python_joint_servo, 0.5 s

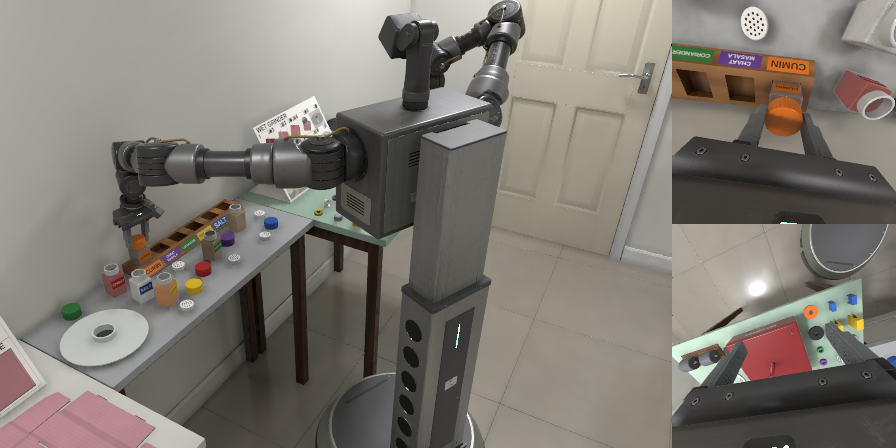R joints -36 130 32 137 -60 14 145, 370 -369 262, 0 0 -100, -31 95 0, 110. L joints 88 54 -105 62 -67 3 117, 582 568 103, 14 4 -99, -30 95 0, 46. Torso joints 755. Base. Camera -905 927 996, 70 -51 -51, -59 -81 0
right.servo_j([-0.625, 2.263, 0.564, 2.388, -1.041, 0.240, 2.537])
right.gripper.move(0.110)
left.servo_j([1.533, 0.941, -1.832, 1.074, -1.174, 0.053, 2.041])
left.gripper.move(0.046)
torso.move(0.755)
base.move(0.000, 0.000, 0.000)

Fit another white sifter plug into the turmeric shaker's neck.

right.servo_j([-0.625, 2.262, 0.564, 2.389, -1.041, 0.239, 2.538])
left.servo_j([1.535, 0.948, -1.829, 1.091, -1.179, 0.047, 2.050])
left.gripper.move(0.060)
